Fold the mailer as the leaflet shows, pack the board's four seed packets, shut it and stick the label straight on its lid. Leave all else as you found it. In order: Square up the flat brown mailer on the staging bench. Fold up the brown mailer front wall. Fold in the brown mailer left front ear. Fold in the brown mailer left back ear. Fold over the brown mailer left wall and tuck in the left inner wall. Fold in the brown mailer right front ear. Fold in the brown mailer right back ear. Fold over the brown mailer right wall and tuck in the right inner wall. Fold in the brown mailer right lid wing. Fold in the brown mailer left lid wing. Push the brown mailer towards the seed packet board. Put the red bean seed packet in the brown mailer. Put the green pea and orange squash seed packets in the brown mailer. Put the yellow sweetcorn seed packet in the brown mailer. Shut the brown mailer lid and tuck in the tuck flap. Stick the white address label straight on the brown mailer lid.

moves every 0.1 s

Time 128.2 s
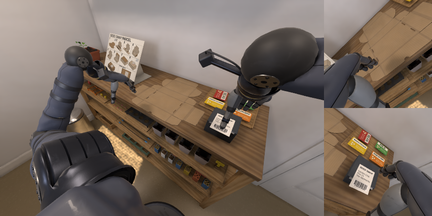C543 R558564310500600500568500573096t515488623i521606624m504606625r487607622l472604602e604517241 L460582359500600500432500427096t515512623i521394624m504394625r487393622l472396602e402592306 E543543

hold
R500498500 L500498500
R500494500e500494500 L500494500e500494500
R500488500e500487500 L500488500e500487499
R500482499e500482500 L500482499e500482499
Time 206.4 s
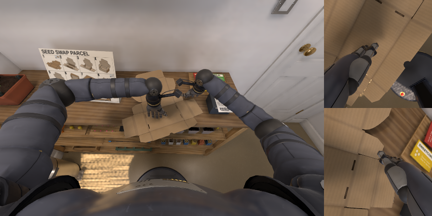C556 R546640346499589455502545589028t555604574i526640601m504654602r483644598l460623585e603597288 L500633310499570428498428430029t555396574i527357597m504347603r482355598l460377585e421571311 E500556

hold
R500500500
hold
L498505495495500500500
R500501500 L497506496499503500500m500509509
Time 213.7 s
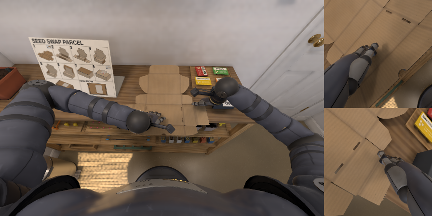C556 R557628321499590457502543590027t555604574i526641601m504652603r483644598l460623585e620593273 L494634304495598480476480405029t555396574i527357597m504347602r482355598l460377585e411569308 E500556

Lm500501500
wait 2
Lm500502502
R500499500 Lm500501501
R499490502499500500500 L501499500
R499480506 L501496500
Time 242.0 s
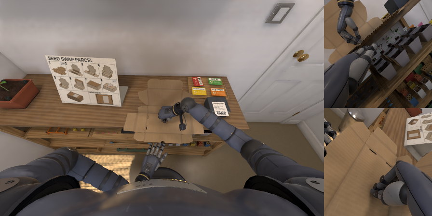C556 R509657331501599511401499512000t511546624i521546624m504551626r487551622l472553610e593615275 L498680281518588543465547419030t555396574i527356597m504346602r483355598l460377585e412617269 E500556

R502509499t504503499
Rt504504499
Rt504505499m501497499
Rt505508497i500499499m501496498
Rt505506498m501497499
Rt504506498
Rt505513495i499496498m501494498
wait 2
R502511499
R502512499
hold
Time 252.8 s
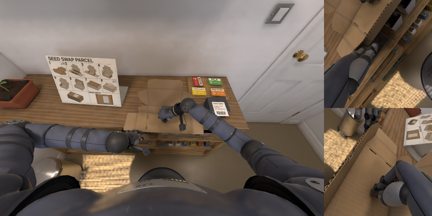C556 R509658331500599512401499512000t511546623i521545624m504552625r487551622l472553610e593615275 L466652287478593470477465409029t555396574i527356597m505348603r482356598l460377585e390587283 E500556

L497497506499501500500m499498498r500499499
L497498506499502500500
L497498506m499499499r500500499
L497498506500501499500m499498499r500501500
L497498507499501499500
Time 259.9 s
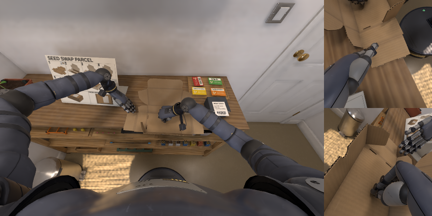C556 R509657331500599512401499512000t511546623i521545624m504552625r487551622l472553610e593615275 L437647346457587474411455497026t555396574i526361603m504349605r482355597l460377585e396568298 E500556

L506503526496510501500e533502523
Rm500495498 L511503525497510500500
L513504523498511500500i500497496
L515505520498511499500i500501500
Ri500497498 L518505517500512498500i500497496
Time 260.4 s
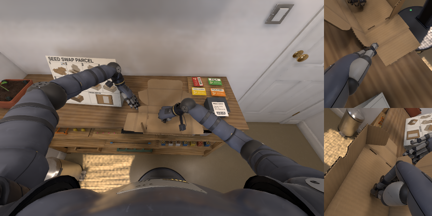C556 R509658331500599512401499512000t511546623i520545624m504552625r487551622l472553610e593615275 L443649358453585478412456518026t555396574i527360601m504349605r482355597l460377585e415572309 E500556

Rt505512496 L519506513501512497500
L514504507501508498500
Ri499498499 Li501489487
Rt505509497i499499500 L507501501i501487485
Rt505508497m501496498 Li501486483
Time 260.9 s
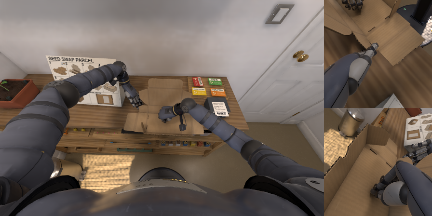C556 R510658331501599512401499512000t511546623i520545624m503551625r487551622l472553610e594615275 L447650362452587485414458528023t555396574i526367608m504349605r482355597l460377585e422573312 E500556

Li501486482
Rt505511496i500498499m501495498 L506501500i501485481
Rt506517493i500495497m501494497 L503500500500499500500i501485479
Rt506516494i500496498 L500500500500499501500i501485478
Ri499496498 L498500500i500485479
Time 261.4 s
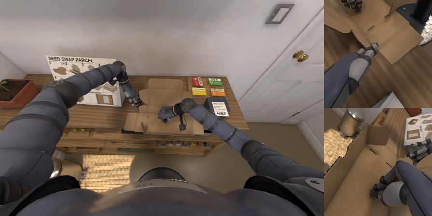C556 R510658331501599512401500513000t511546623i521544623m504552625r487551622l472553610e594615275 L445650362451586485414456527025t555396574i527362601m504349605r482355597l460377585e422573311 E500556

Rt506517493i499496498 L497499500500499501500i500489484
Rt506516494 L496499501i499491487
L496498502500499501500
Li499494492
Rt505514494i499497498 Li500495494
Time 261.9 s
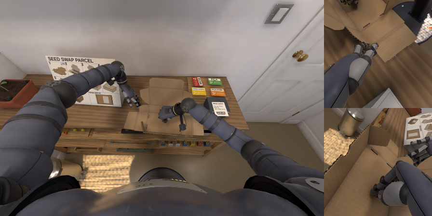C556 R510658331501599512401499513000t511546623i521544623m504552625r487551622l472553610e593615275 L442650362449585485415454527030t555396574i527353588m504349605r482355597l460377585e420573311 E500556

Rt505514495m500494498 L501500501i500496496
L501500501500499499500i500496497
Rt506514494 L502499501500499500500i500497498
Rt505508497i500500499m501496499 L501497501500498503500
Ri500501500 L500494501499497505500i501498498
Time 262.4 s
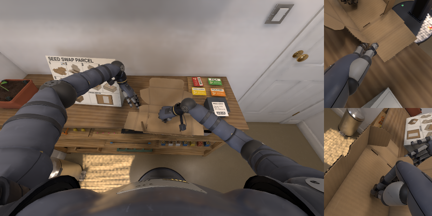C556 R510658331501599512401499513000t511546623i520544623m504552625r487551622l472553610e593615275 L442649362448584484416452526031t555396574i527351589m504349605r482355597l460377585e420572311 E500556

Rt506513495i500498499m501495498 L499493502499497506500
Rt506515494i500497498m501494498 L499494502499498507500i501499499
Rt506516494 L501497504i500501501
L503499508499499502500i500504505
L504501509i500505507
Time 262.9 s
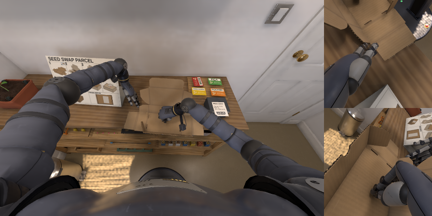C556 R510658331501599512401499513000t511546623i521544623m504552625r487551622l472553610e593615275 L442646363441578481420445524031t555396574i527352590m504349605r482355597l460377585e425571313 E500556

Rt505513495i499499499m500495498 L504502508i500505506
Rt505512496 L502502505
L500501503
hold
Rt505510497i500500499
Rt505509497m501496499
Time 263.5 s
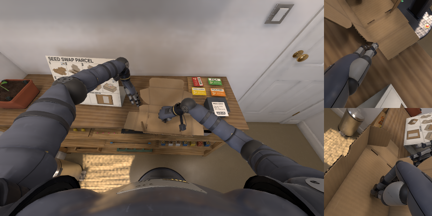C556 R510658331501599512401499513000t511546623i520544623m503552625r487551622l472553610e593615275 L443646365441578481420445524028t555396574i527357596m504349605r482355597l460377585e429571314 E500556

Rt505508497 L502502501500500499500
Ri500501500 L504502501
Rt505510496i500499499 L505503500500500499500
Rt506514495i500498499m500495498 L506503500500500499500
Rt506516494i500497498 L505502501500500498500
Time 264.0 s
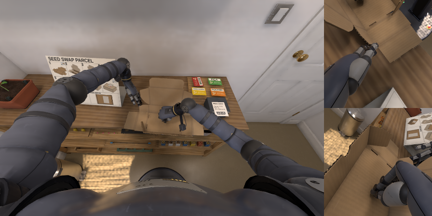C556 R509658331501599512401499513000t511546623i521544623m503551625r487551622l472553610e593615275 L446647364442579481419446524028t555396574i527357596m504349605r482355597l460377585e429572314 E500556

L505502501
Rt506512496i500499499 L505503500500500499500
Rt506511496i500500499 L505503500501500499500
L504502500501500499500
Rm501496498 L505502500e498497501
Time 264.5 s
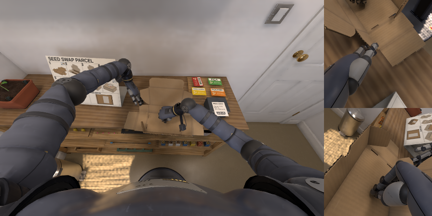C556 R510658331501599512401499512000t511546623i521544623m503551625r487551622l472553610e593615275 L449647364444581482418448523028t555396574i527357596m504349605r482355597l460377585e428572314 E500556

L505503500501500499500
Rt506512496m501495498 L503501499504499499500
Rt506516494i499497498m501494498 L500500496506498500500
Rt506517493 L499500494507498500500
Rt506514495i499498499 L499500494507498501500i500501501
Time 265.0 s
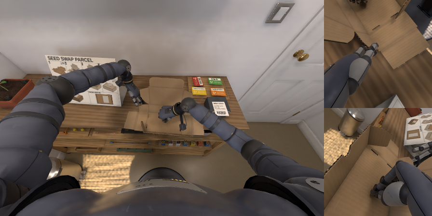C556 R510657331501599512401499512000t511546623i520544623m503552625r487551622l472553610e594615275 L450647362444582489417446516028t555396574i527357596m504349605r482355597l460377585e420569312 E500556

Rt506512496i500499499m501495498 L500500495507498501500
L500500495507498501500i500501502
Rt505511496 L499500495506498501500i500501502
L499500495506498500500i500500501
L500501495507499500500i500499499
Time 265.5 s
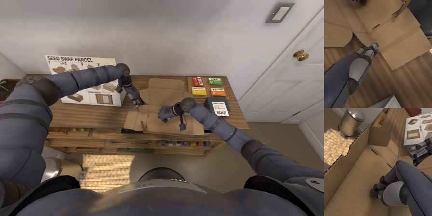C556 R510657331501599512401499512000t511546623i521544623m504552625r487551622l472553610e593615275 L450646359443582498418443505028t555396574i526358598m504349605r482355597l460377585e411566309 E500556

Rt505512496 L500501494507499501500
L500500494507498501500i501499498
L500500494507498501500
Rt505510496i500500499 L500500495507498501500
Rt505509497 L500500495507498501500i501499499e491494495
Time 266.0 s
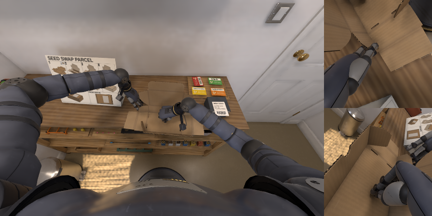C556 R510657331501599512401499513000t511546623i521544623m504552625r487551622l472553610e593615275 L450646355441581507419442494028t555396574i526357597m504349605r482355597l460377585e404565305 E500556

Rt505510496 L500500495507499501500i501499500
Rt505513495i499498499 L500500494507499501500
L500501494507498501500
Rt506515494i499497498m501494497 L500501495506498501500i501502502
L500501495506499501500i501503503
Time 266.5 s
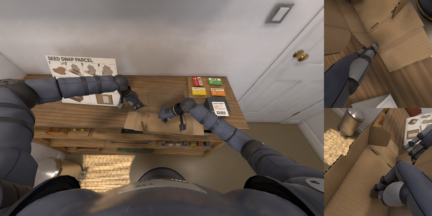C556 R510657331501599512401499513000t511546623i520544623m504552625r487551622l472553610e593615275 L450645352440578516420442483028t555396574i526357598m504349605r482355597l460377585e400563302 E500556

Rt506516494m501494498 L500501494507499501500i501502501
Rt506517493i500496498m501493498 L500500494507498501500i501499498
L500500495507498501500i502497496
Rt506514495i500498499m500494498 L500500495507498501500i501498497
Rt505513495 L501501495507499501500i501498498
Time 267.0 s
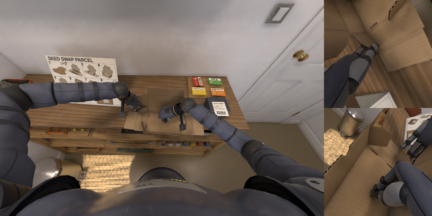C556 R510657331501599512401499513000t511546623i521543623m503551625r487551622l472553610e593615275 L450645349438574524422444472028t555396574i527357597m504349605r482355597l460377585e396564300 E500556

Rt505512496i500499499m500495498 L500501495507499501500i501498498
Rt505510497i500501500 L500500495507498501500
Rm501496499 L500500495507498501500
Rt505508497 L500501495507499501500i501500500
Rt505506498i500502500 L500501495507499501500i501500501
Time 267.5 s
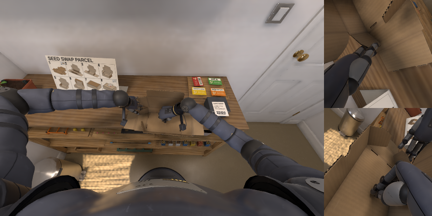C556 R509657331501599512401499512000t511546623i521544623m503551625r487551622l472553610e593615275 L450644346436570532424447462029t555396574i527355595m504349605r482355597l460377585e394566297 E500556

Rt505507498i500501500 L500500495507498501500e499501499
Rt505512496i500499499m501495498 L500500495507498501500i501501501
Rt505511496 L500501495507499501500i501502502
Rt505509497i499500500m501496499 L500501494506499501500
Rt505510496m501496498 L500501494506498502500i501500499
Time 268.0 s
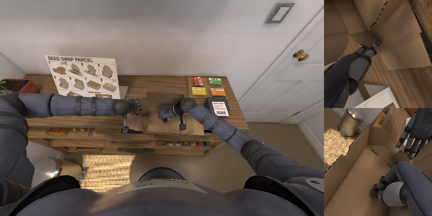C556 R510657331501599512401499512000t511546623i520544623m504551625r487551622l472553610e593615275 L450644343433564538426452452028t555396574i527357598m504349605r482355597l460377585e393568296 E500556

Rt505511496i500499499m501495498 L501500495507498501500i501499499
Rt505513495i500498499 L501501495507499501500
Rt506517493i500496497m501493497 L499502496505501500500
L498503500499504497500i500499499
L498503504495507496500i500499498
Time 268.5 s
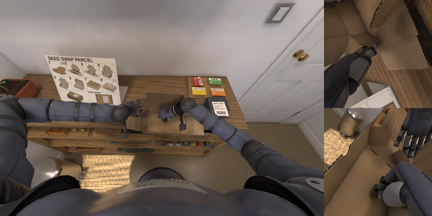C556 R510657331501599512401499513000t511546623i521543623m504552625r487551622l472553610e593615275 L450644341436563543425457451029t555396574i527356596m504349605r482355597l460377585e392570294 E500556

L498503506494508496500
L499504505493508495500
L498503506493507495500i501500500
L498503506493507495500
L498504505493508495500
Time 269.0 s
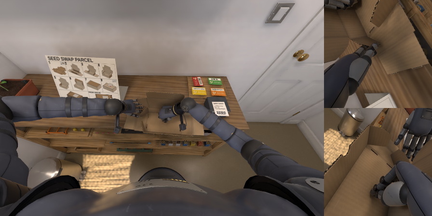C556 R510657331501599512401499513000t511546623i521543623m504552625r487551622l472553610e593615275 L449646343447573543415458467028t555396574i527356596m504349605r482355597l460377585e387565291 E500556

L498504505493508495500
L498504506493508495500
L498504506493507495500i501500500
L498504505493507495500
L498503505493507494500
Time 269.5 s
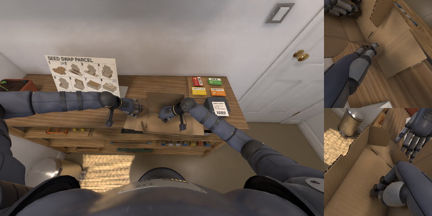C556 R510657331501599512401499513000t511546623i521543623m504552625r487551622l472553610e593615275 L449648345461583540408464485028t555396574i527357597m504349605r482355597l460377585e386561290 E500556

L498504506493508495500e501489503
L498504505494507496500
L500502501494505497500
L501501497493505497500
L501500496494504498500i501499499
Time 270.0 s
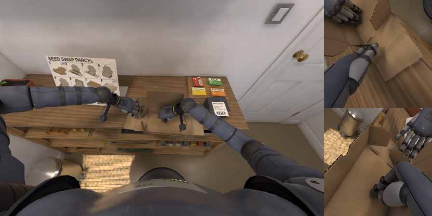C556 R510658331501599512401499513000t511546623i521543623m504552625r487551622l472553610e593615275 L449650345471590533405469499028t555396574i527357597m504349605r482355597l460377585e387558291 E500556

L501500496495502499500
L501500495495502500500
L501500496496502500500
L501501496496502500500
L501501497496502500500i501499499
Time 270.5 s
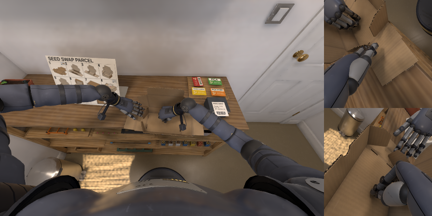C556 R510658331501599512401499513000t511546623i521543623m504552625r487551622l472553610e593615275 L450650342472592527405469505028t555396574i527357597m504349605r482355597l460377585e387557292 E500556

L501501498
Le501497502
L500501501i501499499
Li500499498
hold
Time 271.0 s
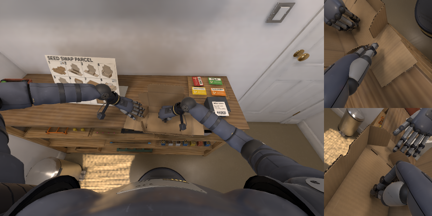C556 R510657331501599512401499512000t511546623i521543623m504552625r487551622l472553610e593615275 L450649342472592526405470506028t555396574i527356596m504349605r482355597l460377585e387555293 E500556

Li500499498
Li500499499
Li500500501
L502501501498501500500i500500501
L504502502496502500500
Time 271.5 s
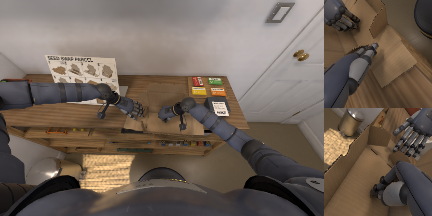C556 R510657331501599512401499513000t511546623i521543623m504552625r487551622l472553610e594615275 L451649342472593525405470508028t555396574i527356597m504349605r482355597l460377585e388555293 E500556

L505502502495502499500i500499499
L506502502496502499500
L506502502496502499500i500499498
L506502502496502500500m501497496
L505502501496502500500m501497495
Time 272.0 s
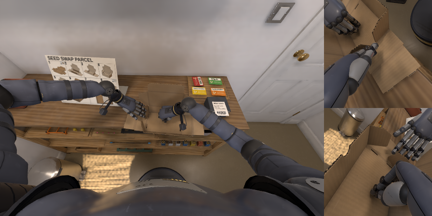C556 R510657331501599512401499513000t511546623i521543623m504552625r487551622l472553610e593615275 L454649342474595519405471513027t555396574i527357598m504350606r482355597l460377585e391557296 E500556

L505502501496502499500i500499498m501496494
L505501501496501499500i500499498m501496493
L506501501497501500500m501495493
L506502500497501500500m501496493r501502502
L506502500497501500500m500499498r501502502
